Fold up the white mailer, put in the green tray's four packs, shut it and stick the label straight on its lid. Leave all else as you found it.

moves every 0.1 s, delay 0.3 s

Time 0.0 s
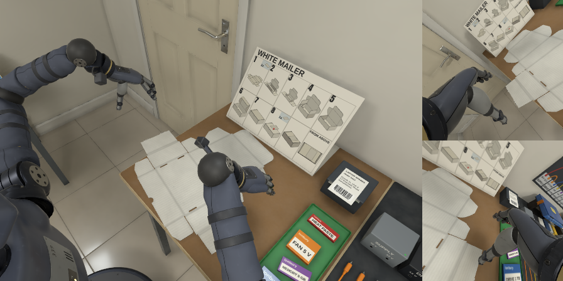C548 R524663344500600500589500547096t515488623i521606624m504606625r487607622l472604602e516640257 L440645420500600500411500453096t515512623i521394624m504394625r487393622l472396602e346631411

hold
R500498500 L500498500
R500494500e500494500 L500494500e500494500
R500489500e500488500 L500489499e500489500
R500483500e500483500 L500483499e500484500
R500478499e500481500 L500478500e500478499
R500476499e500479501 L500476500e499475499
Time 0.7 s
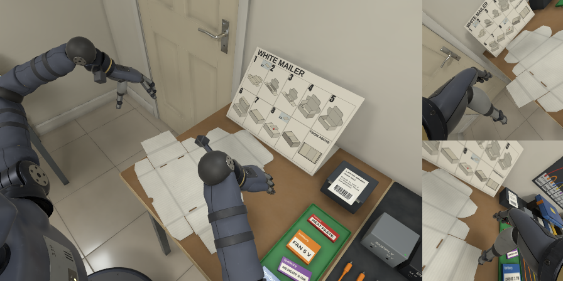C548 R524660345500600500588500547096t515488623i521606624m504606625r487607622l472604602e516638257 L440643420500600500411500453096t515512623i521394624m504394625r487393622l472396602e346628411

R500476500e500477500 L500476500e499475499
R500478500e500477500 L500478500e500478500
R500479500e500479500 L500479500e500480500
R500481500e500481500 L500481500e500481500
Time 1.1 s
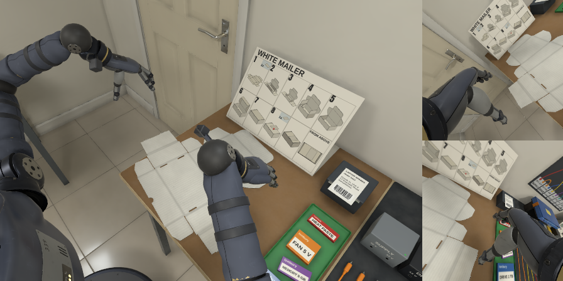C548 R524650344500600500589500547096t515488623i521606624m504606625r487607622l472604602e516629257 L440633420500600500411500454096t515512623i521394624m504394625r487393622l472396602e345618410

R500480500e500480500 L500480500e500480500
R500480500e500480500 L500480500e500480500
R500481500e500481500 L500480500e500481500
R500482500e500482500 L500481500e500482500
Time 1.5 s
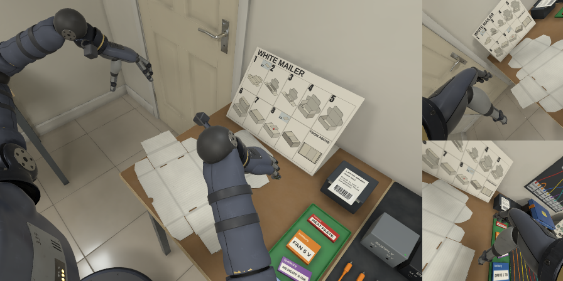C548 R524642344500600500589500547096t515488623i521606624m504606625r487607622l472604602e516620257 L440624420500600500411500453096t515512623i521394624m504394625r487393622l472396602e346610410

R500482500e500482500 L500482500e500482500
R500482499e500482500 L500482499e500482500
R499482499e500482500 L500482499e500482500
R500482500e500482500 L499483500e500483500
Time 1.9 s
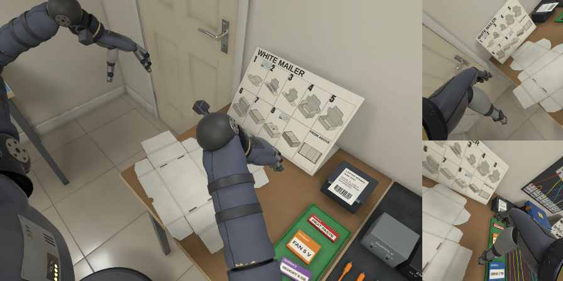C548 R524635344500600500589500547096t515488623i521606624m504606625r487607622l472604602e516614257 L440617421500600500411500453096t515512623i521394624m504394625r487393622l472396602e346604410

R500483500e500483500 L500483500e500484501
R500481500e500481500 L500481500e500481501
R500479500e500479500 L500478500e500478500
R500477499e500478500 L500477499e500477500
